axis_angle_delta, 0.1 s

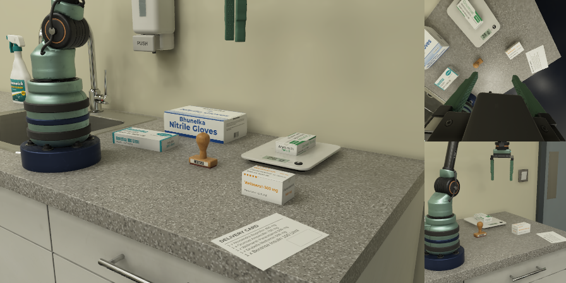R 369 -184 290, 0 0 -100, 2 -100 0, 80. Camera 194 -1002 308, 15 95 -26, 99 -16 0

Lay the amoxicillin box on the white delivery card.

position: 3.4 2.4 -2.3; rotation: 0.00 0.00 1.00 5.5
